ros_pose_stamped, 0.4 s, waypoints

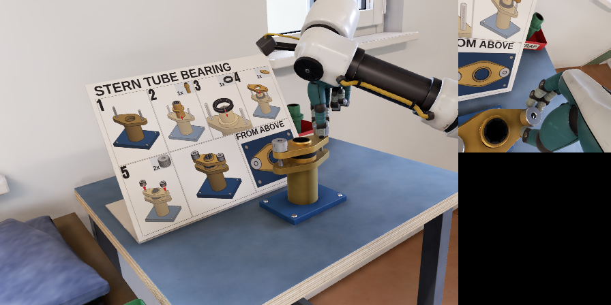R 391 -364 146, 0 0 -100, 13 -99 0, 27, tips 15 25 124, 24 67 126, 6 67 125, -10 43 56, -22 42 51. Base. Camera 291 392 383, 34 -88 -34, -94 -33 -9
pose: {position: {x: 0.3906, y: -0.3637, z: 0.1455}, orientation: {x: 0.998, y: 0.066, z: 0.002, w: 0.001}}
gripper: {position: 0.0270}
thumb: {thumb_x: 0.0149, thumb_y: 0.0250, thumb_z: 0.1243}
index: {index_x: 0.0240, index_y: 0.0670, index_z: 0.1259}
middle: {middle_x: 0.0062, middle_y: 0.0671, middle_z: 0.1251}
ring: {ring_x: -0.0102, ring_y: 0.0432, ring_z: 0.0561}
little: {little_x: -0.0220, little_y: 0.0419, little_z: 0.0509}
base: {forward: 0.0000, left: 0.0000, turn_left: 0.000}

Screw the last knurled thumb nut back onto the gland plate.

pose: {position: {x: 0.3907, y: -0.3636, z: 0.1459}, orientation: {x: 0.998, y: 0.066, z: 0.002, w: 0.000}}
gripper: {position: 0.0404}
thumb: {thumb_x: 0.0150, thumb_y: 0.0185, thumb_z: 0.1243}
index: {index_x: 0.0241, index_y: 0.0745, index_z: 0.1257}
middle: {middle_x: 0.0062, middle_y: 0.0743, middle_z: 0.1252}
ring: {ring_x: -0.0101, ring_y: 0.0395, ring_z: 0.0628}
little: {little_x: -0.0212, little_y: 0.0394, little_z: 0.0582}
